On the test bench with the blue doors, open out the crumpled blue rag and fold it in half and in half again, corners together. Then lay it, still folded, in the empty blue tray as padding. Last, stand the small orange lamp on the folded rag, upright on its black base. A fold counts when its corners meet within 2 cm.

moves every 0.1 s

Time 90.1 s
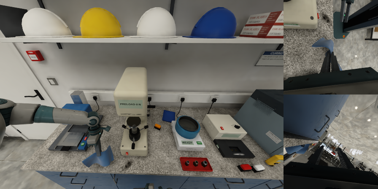C534 R476715281404527502511547413060e596658227 L430670322501594467507467406005e365562311

L507496437480510498500e507509506
L503500439488506499500
L501504442
L500511447e488521485
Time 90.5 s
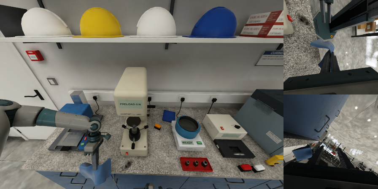C534 R476715281404527502511548413060e596658227 L431669303499587451499451413005e365564311

L500519454e490528485
L500530466e495530490
L500538478
L500543487
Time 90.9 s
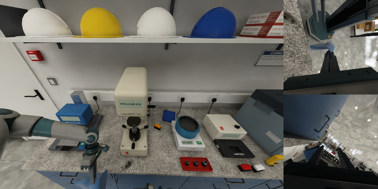C534 R476715281404527502511547413060e596658227 L431677292499587450498450413005e363573308

L501545491
L500546492
L500544493500500500500
L500533495
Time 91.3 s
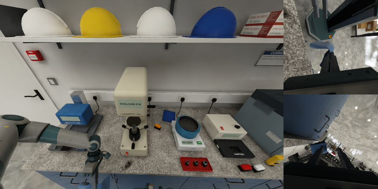C534 R476715281404527502511547413060e596658227 L431692289499586450498450414005e366582309

hold
hold
hold
hold
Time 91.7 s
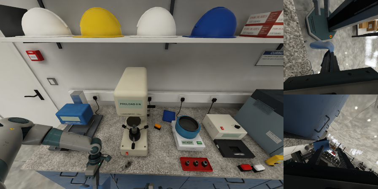C534 R476715281404527502511547413060e596658227 L431697289499587450498450413005e367585309

hold
hold
hold
hold
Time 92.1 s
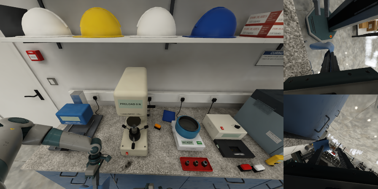C534 R476715281404527502511547413060e596658227 L431697289499587450498450413005e367585309

hold
hold
hold
hold
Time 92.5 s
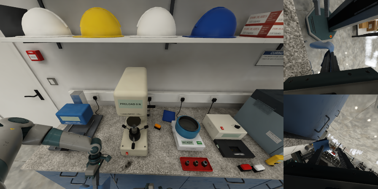C534 R476715281404527502511547413060e596658227 L431697289499587450498450413005e367585309

hold
hold
hold
hold
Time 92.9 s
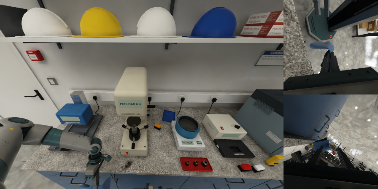C534 R476715281404527502511547413060e596658227 L431697289499587450498450413005e367585309

hold
hold
hold
hold
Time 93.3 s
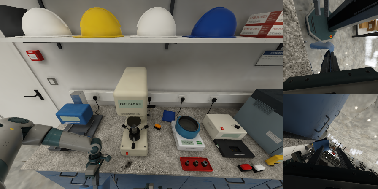C534 R476715281404527502511547413060e596658227 L431697289499587450498450413005e367585309

hold
L501500504501507496500
L501500509502514493500e503497504
L500500514504519490500e502494504
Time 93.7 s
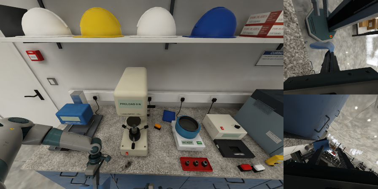C534 R476715281404527502511547413060e596658227 L431697290499587451492451413005e367585309

L500500516504519490500e502494504
L497500518503515492500e501494503
L495500521502508495500
L492500522502500500500
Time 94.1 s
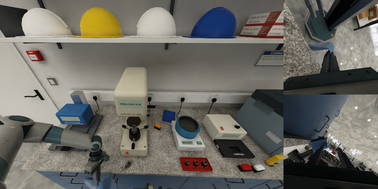C534 R476715281404527502511547413060e595658227 L430697295499589454473455415005e368583310

L491500520502494503500
L490500516503487506500
L490499514503483508500
L491495513503484508500
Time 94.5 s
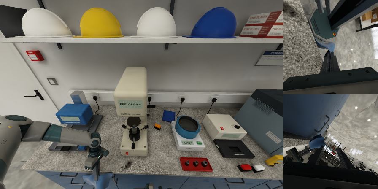C534 R476715281404527502511547413060e595658227 L427698301500590456484456411005e366582309

L493491516503487507500
L496488521
L499488527
L501490532500498501500e510493512
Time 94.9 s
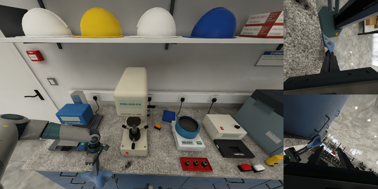C534 R476715281404527502511547413060e596658227 L425695308499591458496458409005e366580309

L502493535e513495514
L502496540e516497516
L501498544e518500516
L500499547e520501517
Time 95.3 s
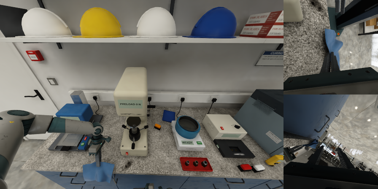C534 R476715281404527502511547413060e596658227 L425693320499590457497457410005e370579314

L500499548
L500500548
L500500548
L501500548
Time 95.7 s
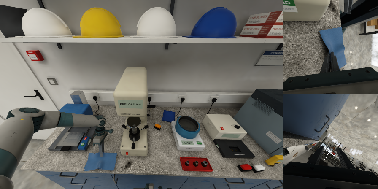C534 R476715281404527502511547413060e596658227 L425694333499590457497457410005e377580319

L500500545
L501499533
hold
hold
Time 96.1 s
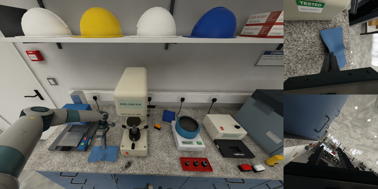C534 R476715281404527502511547413060e595658227 L425694347499590457497457410005e382582322

L500499501
hold
hold
hold
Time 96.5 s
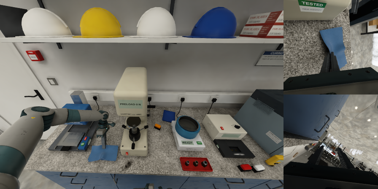C534 R476715281404527502511547413060e596658227 L425694347499591457497457410005e383582322

L501499499500500500540
hold
hold
hold
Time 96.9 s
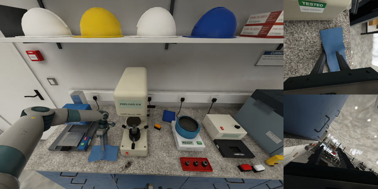C534 R476715281404527502511547413060e596658227 L425694347499590457497457410045e383582322

L500495502e503496503
L500486510501499501500e505491506
L501477516503497501500e501485505
L502473515507490503500e490480498
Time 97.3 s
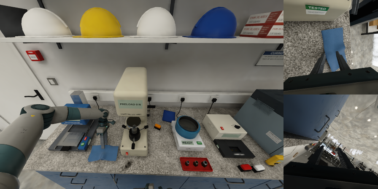C534 R476715281404527502511547413060e596658227 L425691350499591458498458409045e383580323

L502475509512483504500e478477490
L501478502517476505500e469475483
L500481497521471506500e465472479
L500483494522469506500e465476476
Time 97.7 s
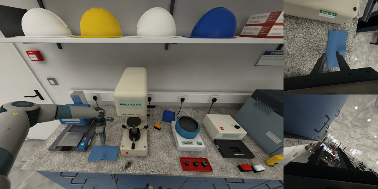C534 R476715281404527502511547413060e595658227 L425684352501597476525477406045e375572319

L501485492522467506500e469481477
L501487491519466505500e474487479
L501490490516465504500
L501493488510463503500
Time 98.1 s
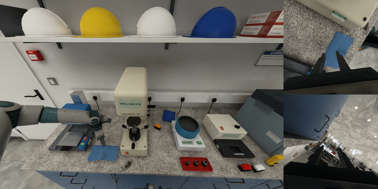C534 R476715281404527502511547413060e596658227 L425679350500600498558498419045e366566312

L501496486505461502500
L500498485501460501500
L500500485500459500500
L500501484500459500500e495507493
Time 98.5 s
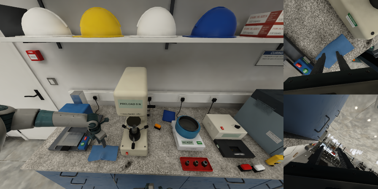C534 R476715281404527502511547413060e596658227 L425679346499600500584500446045e363568309

L500502484500459500500e495507493
L501502484500460500500e495507493
L501503486500464500500e496508494
L501502490500476500500
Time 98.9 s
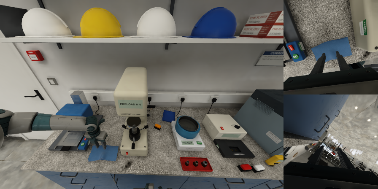C534 R476715281404527502511548413060e596658227 L425680341499600500599501487045e361570306

L500500494500487500500
hold
hold
L501499499
hold
